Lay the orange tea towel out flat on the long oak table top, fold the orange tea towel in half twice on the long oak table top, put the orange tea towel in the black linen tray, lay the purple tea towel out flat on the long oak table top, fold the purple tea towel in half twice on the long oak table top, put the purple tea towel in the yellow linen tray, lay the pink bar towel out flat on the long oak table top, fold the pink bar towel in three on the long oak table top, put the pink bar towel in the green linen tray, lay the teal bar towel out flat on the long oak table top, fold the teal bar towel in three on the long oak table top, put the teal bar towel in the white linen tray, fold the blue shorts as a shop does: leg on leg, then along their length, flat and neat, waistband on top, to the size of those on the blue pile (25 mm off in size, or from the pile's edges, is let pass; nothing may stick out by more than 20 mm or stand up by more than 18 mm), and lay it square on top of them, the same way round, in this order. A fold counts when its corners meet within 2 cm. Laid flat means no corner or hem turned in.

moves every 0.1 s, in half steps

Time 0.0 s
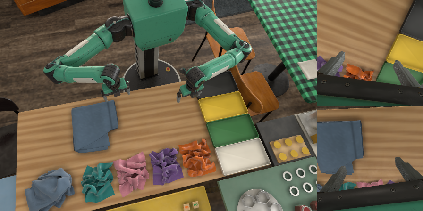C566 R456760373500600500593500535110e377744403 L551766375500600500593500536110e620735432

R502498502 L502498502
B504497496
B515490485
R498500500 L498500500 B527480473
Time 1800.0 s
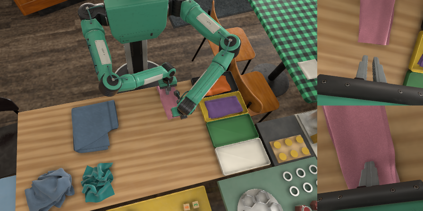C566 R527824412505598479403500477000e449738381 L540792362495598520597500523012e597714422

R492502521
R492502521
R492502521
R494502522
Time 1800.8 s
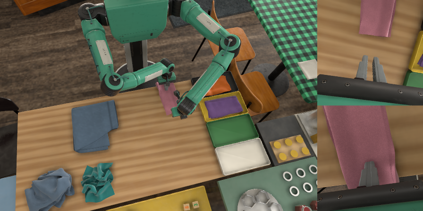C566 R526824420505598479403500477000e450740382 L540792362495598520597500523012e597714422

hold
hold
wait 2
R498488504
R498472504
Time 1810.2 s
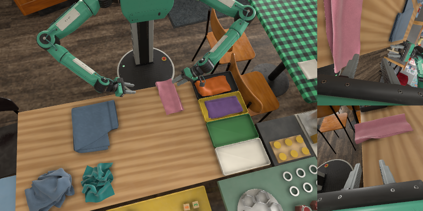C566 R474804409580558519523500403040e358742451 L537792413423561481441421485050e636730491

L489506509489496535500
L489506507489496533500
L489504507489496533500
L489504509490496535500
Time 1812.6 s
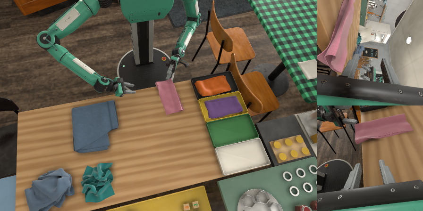C566 R474804409580558519523500403040e358742451 L527805434466494406503400505050e583813570

L492516519508470501500
L495510514504482500500
hold
L502500502500500500500
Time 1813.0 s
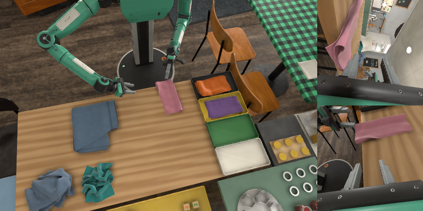C566 R473804409580558519523500403040e359742451 L526808436477497403502400503050e564814578

hold
L500498502500500500500
hold
L500498502
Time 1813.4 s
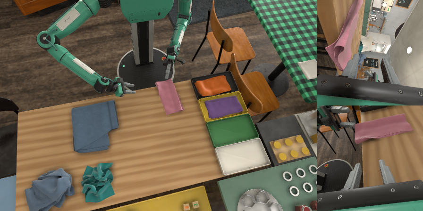C566 R473804409580558519523500403040e359742451 L526807436477497403502400503050e565814578

hold
R504496502
hold
hold
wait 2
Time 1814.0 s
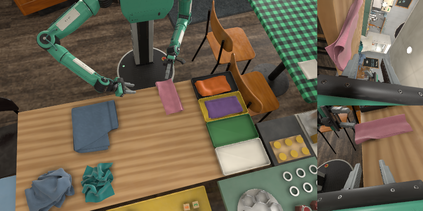C566 R474804409580558519523500403040e359742450 L526807435477497403502400503050e565814578

Le509500495
Le517500494
Le521500490
Le525500490
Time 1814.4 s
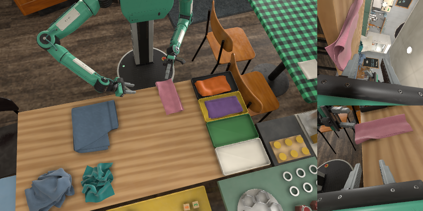C566 R474804409580558519523500403040e359742450 L526807435477497403502400503050e568814577

R502498502 Le531498487
L500500504500496500500e521498490
L497508510504486500500e467500513
L492514517506476501500e404502537
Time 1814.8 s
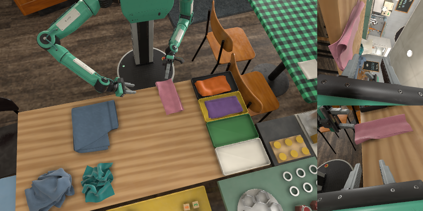C566 R474804409580558519523500403040e359742450 L525809437484499401502400501050e568814577

L492518521506470499500e371496546
L494520522508468499500e368486539
L494518522508468499500e364476535
L494518523508468499500e367468527
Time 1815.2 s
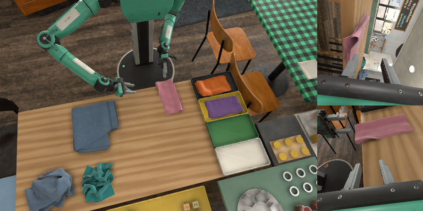C566 R474804409580558519523500403040e359742450 L524813441507505400501400496050e540811586

L492520523508468499500e398470518
L490524521508472501500e453486503
L489540513510482501500e495502491
L488554503512494503500
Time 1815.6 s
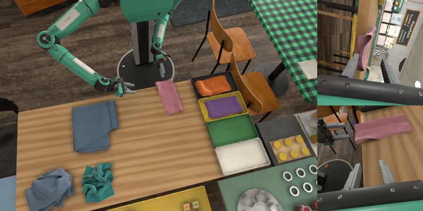C566 R474804409580558519523500403040e359742450 L521820444523512403502401489050e528808588

L492538499
hold
hold
hold
hold
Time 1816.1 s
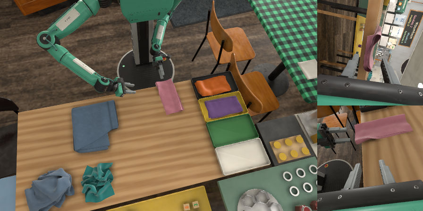C566 R474804409580558519523500403040e359742450 L520824444523514404504401487050e528808587

hold
L502500500
L504500500
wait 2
L502498500
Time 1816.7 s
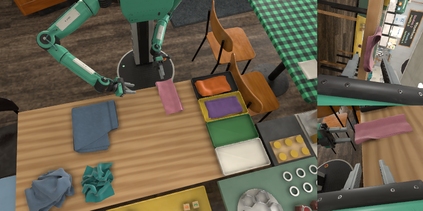C566 R474804409580558519523500403040e359742450 L521824444523514404504401487050e528808587

L503498490
L506500478
L507500473
L507498473e507516469
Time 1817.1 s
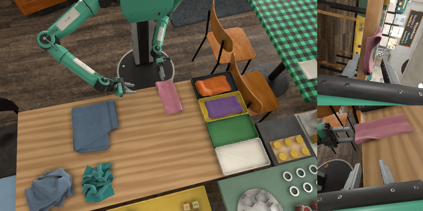C566 R474804409580558519523500403040e359742450 L521824439523514404503401487050e527810583

L507500475e525520466
L509500473e521518468
L511500473e507512469
L509502475
